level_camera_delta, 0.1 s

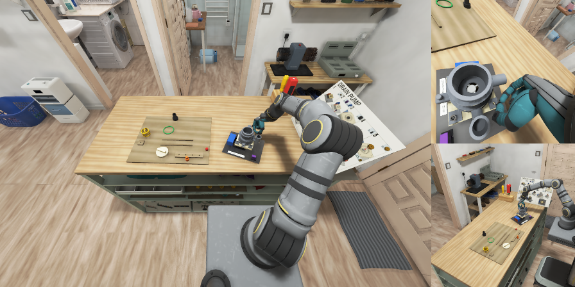R 208 587 510, -14 90 -41, -28 37 89, 0, tips 15 29 90, 16 45 92, 6 37 58. Base. Head 0 53. Camera 676, 0 80 60, 100 0 0

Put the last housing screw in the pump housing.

R497504500496501496501t500502499i500498499m500500500 B500500500 E501500
